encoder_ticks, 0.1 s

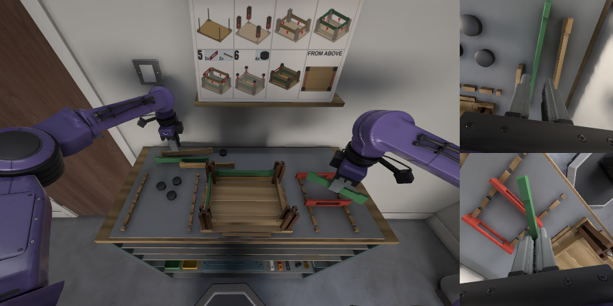R joints 133 79 60 125 -36 -119 30, 394 -316 169, 0 -1 -100, -81 58 0, 7. L joints 111 27 57 64 -34 -94 -34, 629 215 111, 0 0 -100, 100 -2 0, 20. Torso joints 755. Base. Camera 130 -1 591, 69 -1 -72, -1 -100 0
3567,2950,2731,3470,1637,691,2393,7,3315,2353,2692,2782,1660,982,1663,20,755,0,0,2048

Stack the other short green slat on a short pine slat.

3551,2900,2760,3455,1659,709,2544,0,3315,2353,2692,2782,1661,982,1663,20,755,0,0,2048
